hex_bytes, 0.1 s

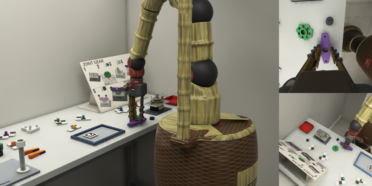R -19 569 1721, 0 100 0, 79 0 -62, 37. Camera 599, 0 25 97, 100 1 0

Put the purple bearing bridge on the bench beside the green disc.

803801820800800800CCA
